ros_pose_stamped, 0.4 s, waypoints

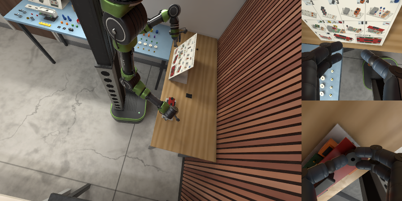R 410 -333 43, -6 -3 -100, -75 -66 6, 10, tips 0 -14 127, 12 13 129, -12 12 129. L 404 187 352, 43 16 -89, -14 -96 -24, 32, tips 0 25 146, 12 -24 147, -12 -24 147. Base. Camera 169 -653 1069, 7 40 -91, 99 7 11
right_pose: {position: {x: 0.4097, y: -0.3326, z: 0.0426}, orientation: {x: 0.910, y: -0.414, z: -0.020, w: 0.026}}
right_gripper: {position: 0.0099}
right_thumb: {thumb_x: 0.0000, thumb_y: -0.0142, thumb_z: 0.1275}
right_index: {index_x: 0.0115, index_y: 0.0130, index_z: 0.1291}
right_middle: {middle_x: -0.0115, middle_y: 0.0124, middle_z: 0.1291}
left_pose: {position: {x: 0.4040, y: 0.1870, z: 0.3519}, orientation: {x: -0.967, y: 0.097, z: -0.212, w: 0.105}}
left_gripper: {position: 0.0323}
left_thumb: {thumb_x: 0.0000, thumb_y: 0.0252, thumb_z: 0.1455}
left_index: {index_x: 0.0115, index_y: -0.0241, index_z: 0.1468}
left_middle: {middle_x: -0.0115, middle_y: -0.0244, middle_z: 0.1468}
base: {forward: 0.0000, left: 0.0000, turn_left: 0.000}

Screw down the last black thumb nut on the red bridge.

right_pose: {position: {x: 0.4110, y: -0.3345, z: 0.0432}, orientation: {x: 0.671, y: -0.741, z: -0.016, w: 0.015}}
right_gripper: {position: 0.0000}
right_thumb: {thumb_x: 0.0000, thumb_y: -0.0128, thumb_z: 0.1273}
right_index: {index_x: 0.0115, index_y: 0.0119, index_z: 0.1295}
right_middle: {middle_x: -0.0115, middle_y: 0.0117, middle_z: 0.1294}
left_pose: {position: {x: 0.4039, y: 0.1871, z: 0.3519}, orientation: {x: -0.967, y: 0.097, z: -0.212, w: 0.105}}
left_gripper: {position: 0.0321}
left_thumb: {thumb_x: 0.0000, thumb_y: 0.0254, thumb_z: 0.1456}
left_index: {index_x: 0.0115, index_y: -0.0248, index_z: 0.1461}
left_middle: {middle_x: -0.0115, middle_y: -0.0248, middle_z: 0.1460}
base: {forward: -0.0001, left: 0.0002, turn_left: 0.000}
